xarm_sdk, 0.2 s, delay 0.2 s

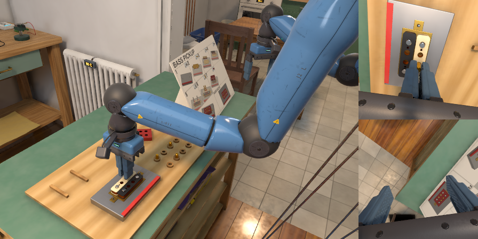R 553 -4 188, 0 0 -100, 0 100 0, 94. L 267 561 74, 0 0 -100, 74 67 0, 8. Base. Camera -285 613 598, 79 -28 -54, -30 -95 5
right.set_servo_cartesian([552.6, -3.7, 187.9, -180.0, 0.0, 180.0])
right.set_gripper_position(850)
left.set_servo_cartesian([266.7, 561.0, 74.0, -179.9, -0.2, 132.0])
left.set_gripper_position(73)
base.move(0.0, 0.0, 0.0)

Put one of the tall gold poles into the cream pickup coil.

right.set_servo_cartesian([552.5, -3.7, 187.9, -180.0, 0.0, 180.0])
left.set_servo_cartesian([267.1, 561.2, 63.9, -180.0, -0.2, 132.0])
left.set_gripper_position(0)
